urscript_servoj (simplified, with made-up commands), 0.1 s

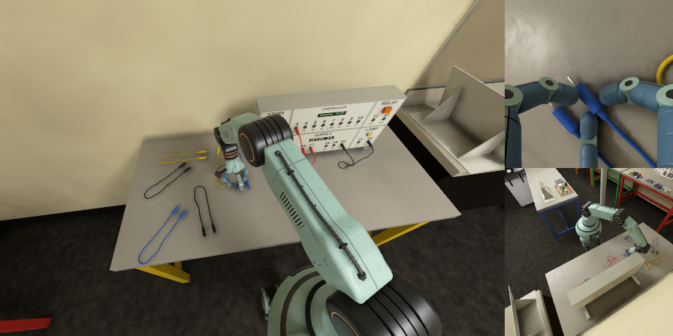R joints -20 69 61 2 74 4, 483 193 6, -46 -11 -88, 85 23 -47, 23, tips 0 -20 133, 17 10 132, -17 10 132. Torso joints 320. Base. Head -9 54. Camera 40 199 762, 58 -9 -81, -15 -99 0
servoj([-0.3474, 1.2105, 1.0608, 0.0278, 1.2932, 0.0776])
rq_move(213)
set_thumb([0.000, -0.020, 0.133])
set_index([0.017, 0.010, 0.132])
set_middle([-0.017, 0.010, 0.132])
set_torso([0.320])
set_base([0.000, 0.000, 0.0000])
set_head([-0.1511, 0.9486])

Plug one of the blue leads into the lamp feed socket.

servoj([-0.3298, 1.2069, 1.0711, 0.0712, 1.2808, 0.1414])
rq_move(212)
set_index([0.017, 0.010, 0.133])
set_base([0.000, 0.000, 0.0003])
set_head([-0.1482, 0.9479])
